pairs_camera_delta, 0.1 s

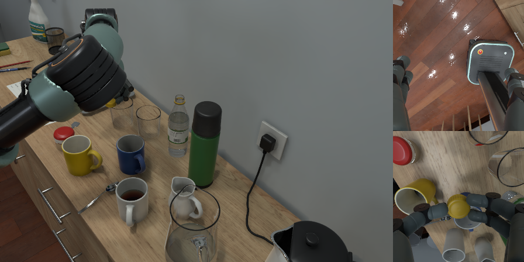R -245 -81 967, -7 77 64, 89 -25 39, 23, tips 0 -22 129, 12 18 131, -12 19 131. L -1004 -60 923, -7 77 64, 100 9 0, 126, tips 0 75 145, 12 -74 147, -12 -74 147. Camera 755, 7 -76 -64

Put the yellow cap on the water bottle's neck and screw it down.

R: position x=+31 y=-34 z=-30 rotation rx=+0.6 ry=-7.7 rz=-6.4 grip=-15 thumb thumb_x=+0 thumb_y=+17 thumb_z=-10 index index_x=+0 index_y=-15 index_z=-9 middle middle_x=+0 middle_y=-17 middle_z=-9 | L: position x=+1 y=+0 z=+0 rotation rx=+0.1 ry=+0.0 rz=+0.0
